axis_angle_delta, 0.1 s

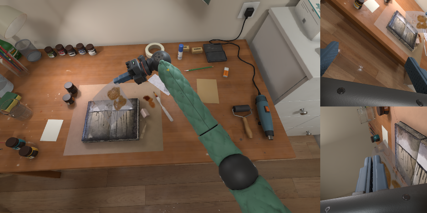R 1092 -468 139, 48 84 -25, -13 -21 -97, 2. L 813 154 279, 63 -54 -56, -40 -84 36, 110. Camera 662 -295 696, 33 -33 -89, -74 -68 -2

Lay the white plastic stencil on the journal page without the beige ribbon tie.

right position: 0.6 1.7 1.3; rotation: 0.80 -0.60 0.06 1.3; gripper: 0.0
left position: 0.0 0.0 0.0
